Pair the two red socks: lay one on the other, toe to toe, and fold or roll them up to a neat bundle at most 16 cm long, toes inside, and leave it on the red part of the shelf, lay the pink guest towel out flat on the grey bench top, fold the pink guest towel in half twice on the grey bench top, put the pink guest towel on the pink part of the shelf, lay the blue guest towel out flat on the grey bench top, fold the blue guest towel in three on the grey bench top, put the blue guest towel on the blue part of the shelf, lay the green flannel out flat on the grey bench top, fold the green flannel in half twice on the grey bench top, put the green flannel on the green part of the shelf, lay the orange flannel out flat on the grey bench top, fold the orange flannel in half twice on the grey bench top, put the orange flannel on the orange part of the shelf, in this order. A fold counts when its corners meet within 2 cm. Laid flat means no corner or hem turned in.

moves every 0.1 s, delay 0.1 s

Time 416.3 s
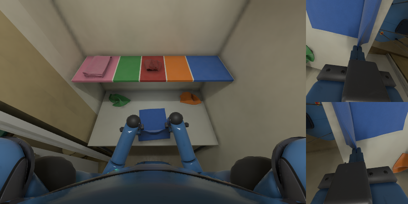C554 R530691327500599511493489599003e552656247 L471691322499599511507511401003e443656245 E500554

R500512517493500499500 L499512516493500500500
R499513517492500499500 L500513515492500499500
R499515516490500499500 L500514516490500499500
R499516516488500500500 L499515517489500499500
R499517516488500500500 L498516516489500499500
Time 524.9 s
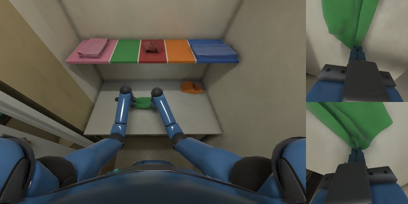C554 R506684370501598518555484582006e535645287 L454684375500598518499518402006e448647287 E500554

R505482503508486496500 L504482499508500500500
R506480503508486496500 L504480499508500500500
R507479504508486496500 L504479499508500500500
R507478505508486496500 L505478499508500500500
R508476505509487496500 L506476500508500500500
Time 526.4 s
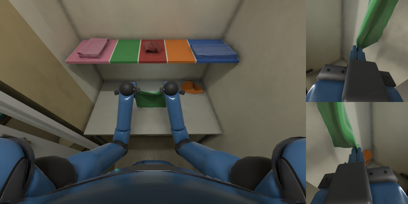C554 R522638378500575566501434575005e540647284 L468638378500576565500565424005e454648284 E500554

R506476503506500500500 L507477504507500500500
R504483502505500500500 L505482503505500500500
R502491501 L503491502
R501497500 L501497500
hold
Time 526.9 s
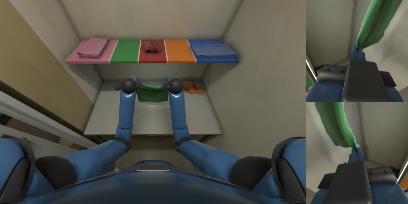C554 R525628379500569572501428569005e540647285 L471629380500570572500572430005e456647286 E500554

hold
hold
hold
hold
hold
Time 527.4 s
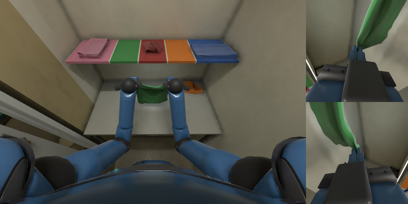C554 R525628379500569572501428569005e540647285 L471629380500570572500572430005e456647286 E500554

hold
hold
hold
hold
hold
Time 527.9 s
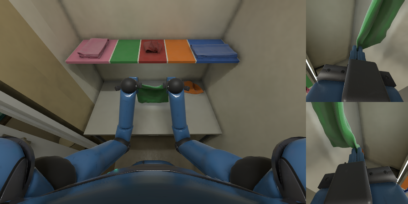C554 R525628379500569572501428569005e540647285 L471629380500570572500572430005e456647286 E500554

hold
hold
hold
hold
hold
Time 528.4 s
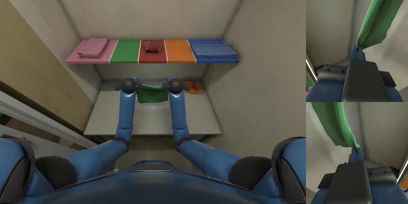C554 R525628379500569572501428569005e540647285 L471629380500570572500572430005e456647286 E500554

hold
hold
hold
hold
hold
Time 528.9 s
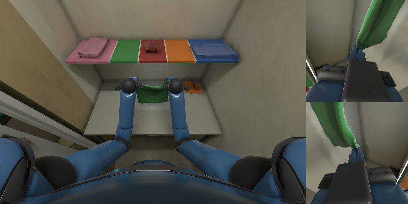C554 R525628379500569572501428569005e540647285 L471629380500570572500572430005e456647286 E500554

hold
hold
hold
hold
hold
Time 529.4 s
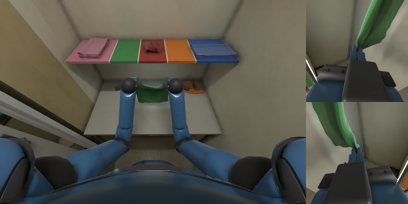C554 R525628379500569572501428569005e540647285 L471629380500570572500572430005e456647286 E500554

hold
hold
hold
hold
hold
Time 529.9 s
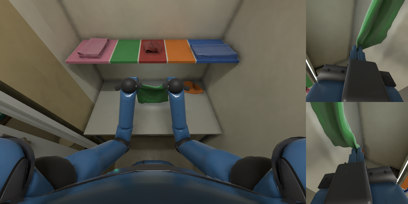C554 R525628379500569572501428569005e540647285 L471629380500570572500572430005e456647286 E500554

hold
hold
L500500500
hold
R500500500e501497496 Le499498496
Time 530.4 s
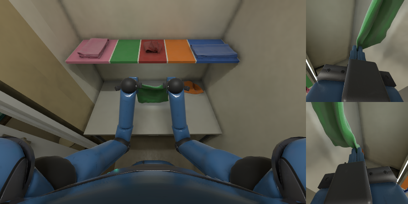C554 R525628379500569572501428569005e540647285 L471629380500570572500572430005e456647286 E500554

Re502494493 L500500500e497494492
R500501499e503492490 Le496492490
Re503490489 L500501499e496491488
Re503488488 L500500499501500500500e496489487
Re504486487 Le496487486
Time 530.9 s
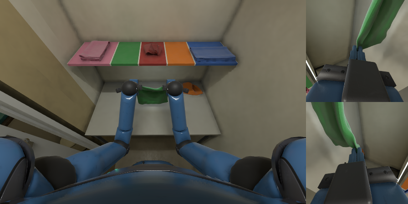C554 R525635379500569572501428569005e542648281 L471635380500570572500572430005e454648281 E500554

Re504485487 Le496485487
Re504484487 Le496484487
Re504484488 Le496484488
Re503485489 Le497485489
R500499500e503486491 Le497486491
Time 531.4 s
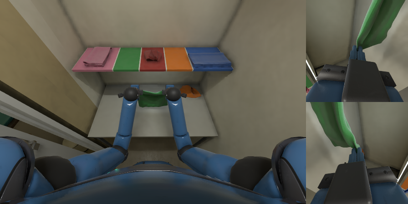C554 R525646379500570572501428570005e544651274 L471646380500569572500572431005e452651274 E500554

Re502487492 L500499500e498487492
Re502489493 Le498489494
R500499500e501492495 Le498492495
hold
R500499499
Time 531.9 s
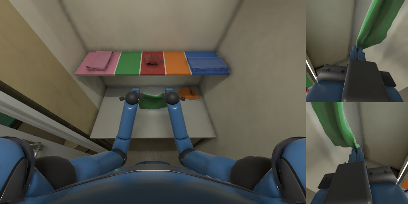C554 R525653379500569572501428569005e545653271 L471653380500569572500572431005e451653271 E500554

hold
L500498500
hold
hold
R500499500
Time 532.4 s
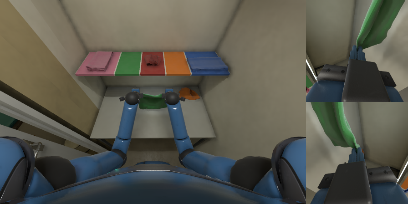C554 R525653379500569572501428569005e545653271 L471653380500569572500572431005e451653271 E500554

hold
R500500500 L500500500
R501504503499500500500 L499504502499500500500
R503509506498500500500 L499510505497501500500
R504515508496500500500 L500517507496501500500
R503521507495500500500 L500523507495500500500
R502526501493500500500 L500527501493500500500
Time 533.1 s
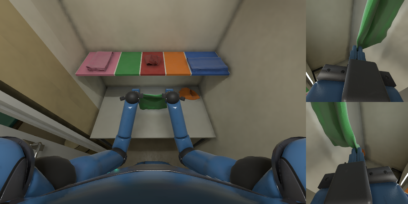C554 R526658382500573569501431573005e545652273 L471658382501573569499569427005e451652273 E500554

R502528494492500500500 L500528494492500500500
R502527488492500500500 L500527488491500500500
R502525483491500500500 L501525483491500500500
R501522479491500500500 L501522479491500500500
R500521476491500500500 L501520476490500500500
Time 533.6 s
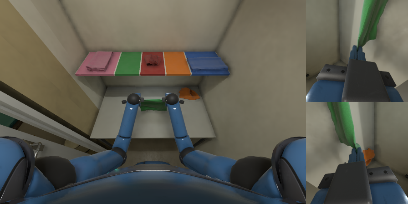C554 R527673377500582557501443582005e546653270 L471673377501582557499557418005e451653271 E500554

R500519475490500500500 L500519475490500500500
R500519475490500500500 L500519475491500500500
R501519475491500500500 L500519475491500500500
R501518475492500500500 L500518475491500500500
R500517474492500500500 L500518475492500500500
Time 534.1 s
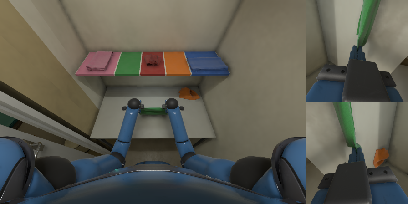C554 R527684363500591542501458591005e547654264 L471684363501591541499541409005e449654265 E500554

R500517474491500500500 L500519474492500500500
R500518474491500500500 L500519474491500500500
R500519476491500500500 L500518476490500500500
R500520476490500500500 L500518476490500500500
R500519476490500500500 L499518477490500500500
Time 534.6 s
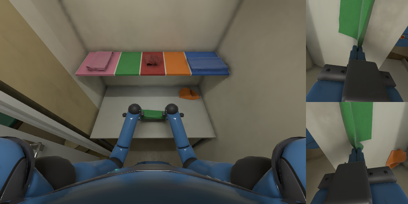C554 R527694349500596527501473596005e549655259 L471694350500597526499526403005e448655260 E500554

R500519475490500500500 L500519476490500500500
R500519475489500500500 L500519475489500500500
R500517476490500500500 L500517475490500500500
R500516478490500500500 L500515477490500500500
R500512483492500500500 L501512482492500500500
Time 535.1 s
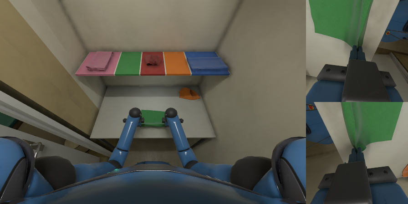C554 R527704336500600508501492600005e549656255 L471704336500600507499507400005e447656256 E500554

R501508487494500500500 L501509487494500500500
R500504493 L500505492
R500501498
R500500500499500500500
hold
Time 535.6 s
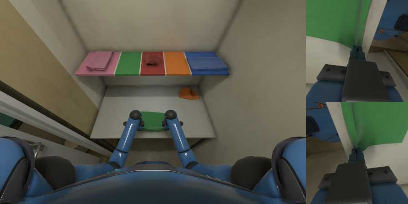C554 R527707331500600501501499600005e550656255 L471708331500600500499500400005e447656255 E500554

L500500501499500500500
hold
L500499500
R500499499 L500499499
R500499496 L500499496
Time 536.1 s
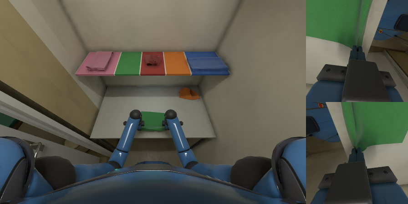C554 R527707331500600500501500600005e550656255 L471708332500600500499500400005e447656256 E500554

R500499492501499500500 L500499492501500500500
R500499487 L500499488
R500499483502500500500 L500499484502500500500
R501499480 L500499480502500500500
R501499479502500500500 L499499478502500500500
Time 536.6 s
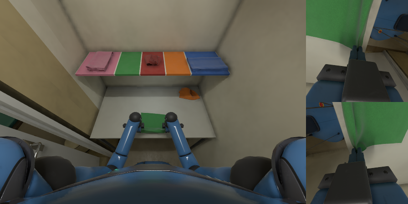C554 R527707325500600502500498600005e552656247 L471707325500600502499502400005e444656248 E500554

R500501478 L499501478
R500503478 L500503477
R500505480 L500505479
R500507483499500500500 L499508483499500500500
R500513487498500500500 L499513488498500500500
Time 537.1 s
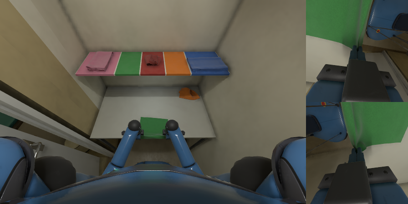C554 R527708314500600504500496600005e556656237 L470709314500600503499503400005e440656238 E500554

R499519492496500500500 L499518492496500500500
R499517502495500500500 L500517501495500500500
R499511513494500500500 L500512510494500500500
R500507519494500500500 L500507516494500500500
R501505521495500500500 L500504519495500500500
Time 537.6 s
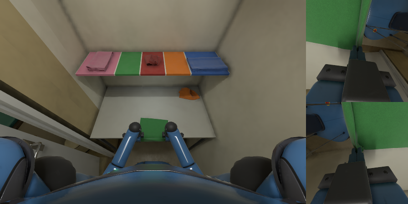C554 R527716315500600495500505600005e553656244 L470717314500600495499495400005e443656244 E500554

R502503520497500500500 L500502518497500500500
R501501518498500500500 L500501517498500500500
R500500514498500500500 L500501513
R500500511 L500500510499500500500
R500500507 L500500506
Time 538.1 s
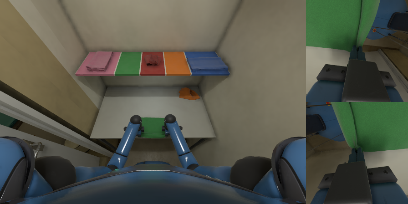C554 R527717324500599490500510599005e550656254 L470718323500599490499490401005e446656253 E500554

hold
hold
hold
hold
R500500503 L500500503
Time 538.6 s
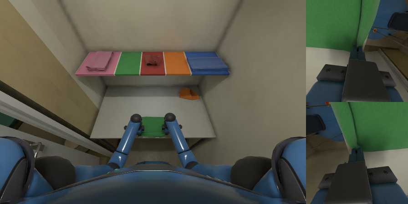C554 R527717325500600490501510600005e550656255 L470718324500599490499490401005e446656254 E500554

R500500506501500500500 L500501506501500500500
R501501510502500500500 L499502509502500500500
R501502512503500500500 L499502512503500500500
R500502513504500500500 L500502514504500500500
R500502514504500499500 L500503514504500500500
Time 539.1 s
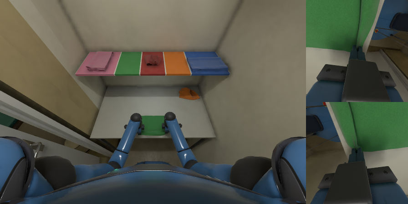C554 R527718330500600493501507600005e549656257 L470718328501600493499493400005e447656256 E500554

R500503514504500499500 L500503513504500500500
R499503512503500500500 L499504512504500501500
R499503510503500500500 L499504511503500501500
R500504508 L500504508502500500500
R500504505501500500500 L500505505
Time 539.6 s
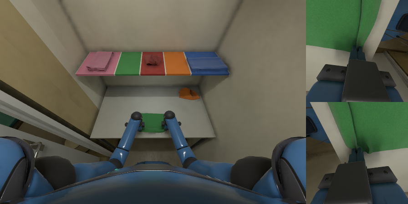C554 R527719337500600500501500600005e548655261 L470719335500600499499499400005e448655260 E500554

hold
hold
hold
R500503498500500500510 L500504497500500500514
R501503495500500500523 L500504494500500500523
R500503493 L500505492
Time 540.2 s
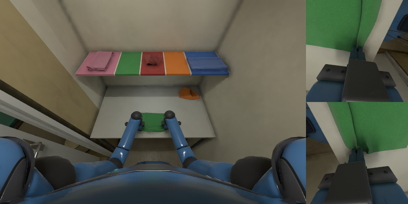C554 R527719337500600501500499600006e549655259 L471719335501600500499500400005e447656258 E500554

R500502492500500499528 L500504491499500500536
R500502492 L500504491
R500502492499500500513 L499504490500500500530
R500502492 L499504490
R501500493 L499503491
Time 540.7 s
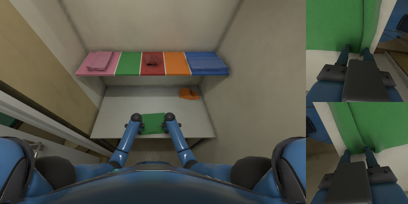C554 R527719333500600501500499600054e549656256 L470719331501600501499501400054e446656255 E500554

R501495495501500500500 L499497495500500501500
R500489498502500500500 L499490499502500501500
R500485500502500499500 L500486502503500500500
R500483501502500499500 L500484502503500500500
R500483501503500500500 L500484503503500500500
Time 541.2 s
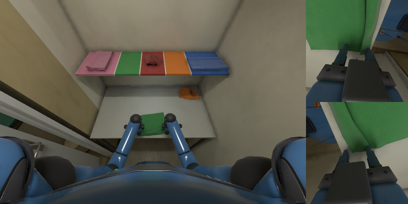C554 R527714331500600504500496600054e550656252 L470715330500600503499503400054e446656252 E500554

R500485501503500500500 L500485503503500500500
R500492501 L500491502
hold
hold
hold
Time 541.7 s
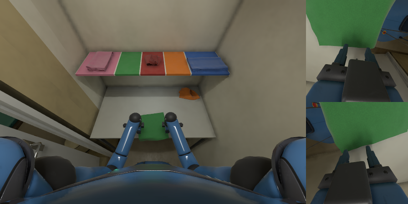C554 R527709332501600507500493600054e550656252 L470710331500600507499507400054e446656252 E500554

hold
hold
hold
R500499500
hold
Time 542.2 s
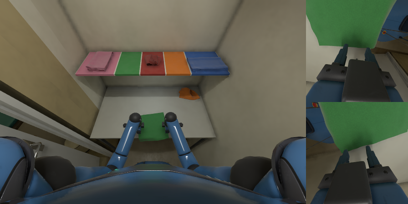C554 R527709332501600507500493600054e550656252 L470710331500600506499506400054e446656252 E500554

hold
hold
R499504503499499500500 L501503504499499500500
R498508507498498500500 L502508509498498500500
R497512510497497500500 L502513513497497500500
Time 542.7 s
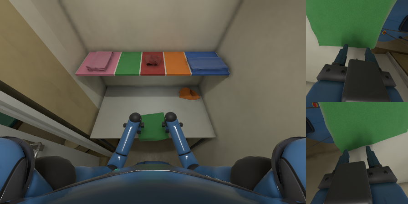C554 R527710333500600506499494600054e550656254 L471711333500600506500506400054e446656254 E500554

R497515510496496500500 L502516513496496500500
R498516508497497500500 L502516510497496500500
R499515505498498500500 L501515505498497500500
R500512500 L500512501
R500508499 L500508500
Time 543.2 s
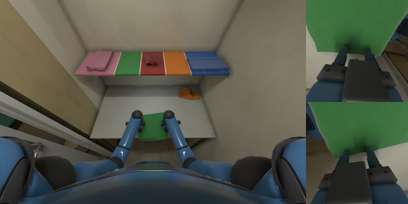C554 R526718337500600500494500600054e548655260 L471719337500600500506500400054e448655261 E500554

R500505499
L499503499
hold
hold
R500501502 L500503503499501500500
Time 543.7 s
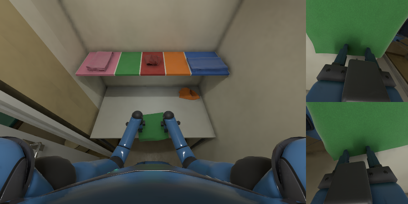C554 R526720337500600501494499600054e548655260 L471720338500600500506500400054e448655261 E500554

R499501503500501500500 L500502506500502500500
R499501506500503500500 L500502510500503500500
R500501507500504500500 L500503513500504500500
R500501508500505500500 L500502516500505500500
R500501508500505500500 L500502516500505500500
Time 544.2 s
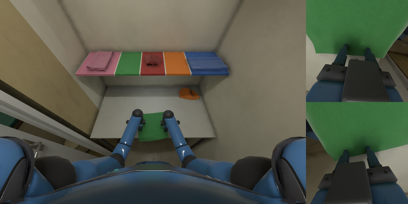C554 R526720339500600501498499600054e547655263 L471720342500600500501500400054e450654267 E500554

R500501508500504500500 L500502516500504500500
R500501507500504500500 L500502514500504500500
R499501506500504500500 L500503511500504500500
R499501505 L500503508
R500501503500501500500 L500502505500501500500
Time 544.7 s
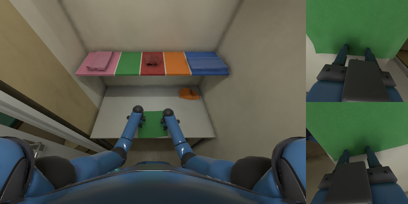C554 R525720343500600500506500600054e547654266 L472720350500600500493500400054e451652274 E500554

hold
hold
hold
R500495500 L499497500
R500489499 L499491500
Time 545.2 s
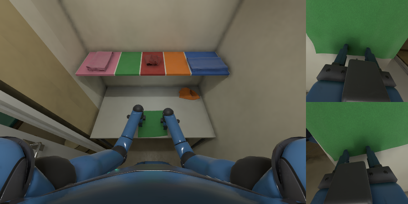C554 R526719343500600500507500600054e547654266 L472719350500600500493500400054e451652274 E500554

R501486499502499500500 L499487498502499500500
R501486497503497500500 L499485495504497500500
R502486494504496500500 L499485490505496500500
R503487493505496500500 L498487488504496500500
R503492496 L498492492503498500500
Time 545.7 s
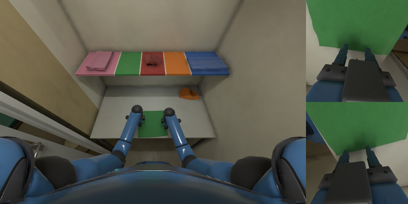C554 R527712341500600507502493600054e548655260 L471712347500600506498506400054e449654266 E500554

R501498499501499500500 L500498498501499500500
hold
hold
hold
L500499499
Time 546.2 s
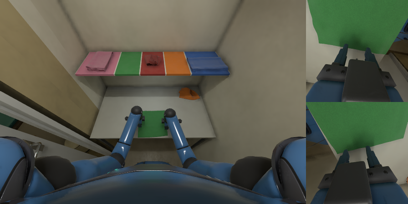C554 R527711340500600507501493600054e548655259 L471712346500600507499507400054e449654265 E500554

hold
R499499499
hold
R500500500
hold
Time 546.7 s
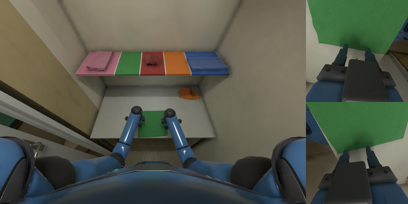C554 R527711340500600507501493600054e548655259 L471712346500600507499507400054e449654265 E500554

hold
R500503499499500500500 L500503499
R500506499 L500506499499500500500
R499509500498500500500 L500510499497500500500
R499511501497500500500 L500513500497500500500
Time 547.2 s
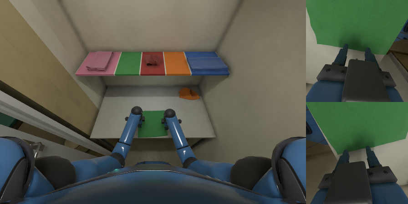C554 R526714340500600505501495600054e548655260 L471714346500600505499505400054e449654266 E500554

R499513501497500500500 L500514500497500500500
R499513500497500500500 L500513499497500500500
R499511499498500500500 L501510499498500500500
R499508500498500500500 L501507499499500500500
hold
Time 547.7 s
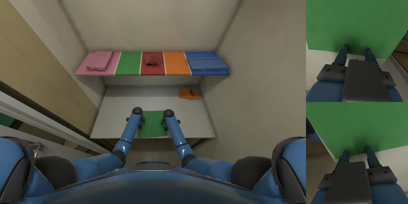C554 R526720340500600500501500600054e547655264 L471720346500600500499500400054e450654269 E500554

R500501500 L500503499
hold
hold
R500501496 L500503497
R500501493500501500500 L500503495499501500500
R500501489 L500503491499502500500
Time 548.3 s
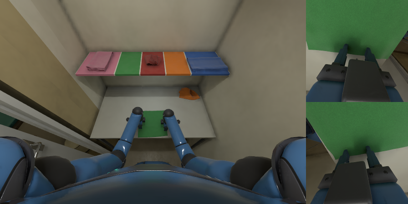C554 R526720340500600500501500600054e548655262 L471720345500600500499500400054e450654268 E500554

R501501486500502500500 L500503488
R501501484 L499503487500502500500
R500501484500502500500 L499503488
R500501486 L500503490499502500500
R500501490 L500503492
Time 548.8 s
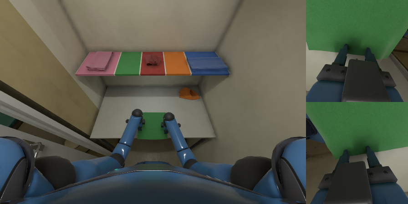C554 R526720333500600501504499600054e549656255 L471720341500600501496501400054e449655264 E500554

R500501494499501500500 L500503495
hold
hold
R500494499502498500504 L500496497501499500500
R500487499504497500503 L500490496503498500503
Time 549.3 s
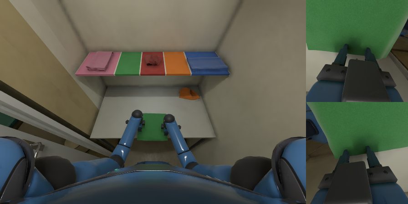C554 R526720330500600501505499600054e550656253 L471720339500600500495500400054e448655262 E500554

R500483497506497500500 L500485493506497500500
R500483494508498499505 L499482489509497500505
R499485489511499499500 L498484479511498500500
R498488484513500500504 L498487471512500499507
R498491482513500500500 L498491467513500500500
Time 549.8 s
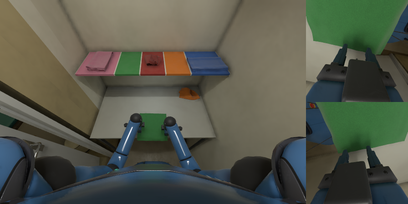C554 R526711326501599516501484599062e554656240 L470712332500599515499515401062e443656244 E500554

R498494481513500500500 L498494468514500500500
R498498483514500500500 L499499475514500500500
R498502485514500500500 L500502482514500500503
R499505487514500500500 L500504486514500500500
R500506488514500500503 L499505487514500500500
